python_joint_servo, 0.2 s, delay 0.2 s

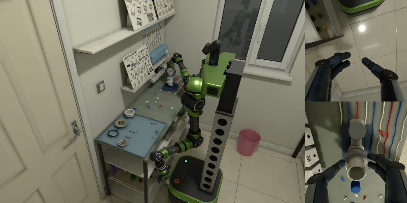R joints 46 50 68 29 -90 136, 587 -672 947, -2 -1 -100, -100 -9 2, 52, tips 0 -34 145, 12 34 146, -12 35 146. L joints 58 -17 114 -40 -103 -86, 160 477 676, 0 0 -100, -94 35 0, 26, tips 0 22 146, 12 -21 146, -12 -21 146. Torso joints 518. Base. Camera -166 1298 1980, 37 -74 -56, -89 -45 0
right.servo_j([0.804, 0.867, 1.189, 0.509, -1.578, 2.380])
right.gripper.move(0.052)
right.move_thumb(0.000, -0.034, 0.145)
right.move_index(0.012, 0.034, 0.146)
right.move_middle(-0.012, 0.035, 0.146)
left.servo_j([1.011, -0.289, 1.996, -0.706, -1.805, -1.502])
left.gripper.move(0.026)
left.move_thumb(0.000, 0.022, 0.146)
left.move_index(0.012, -0.021, 0.146)
left.move_middle(-0.012, -0.021, 0.146)
torso.move(0.518)
base.move(0.000, 0.000, 0.000)

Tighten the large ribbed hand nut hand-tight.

right.servo_j([0.827, 1.129, 0.665, 0.717, -1.965, 1.449])
right.gripper.move(0.053)
right.move_thumb(0.000, -0.036, 0.145)
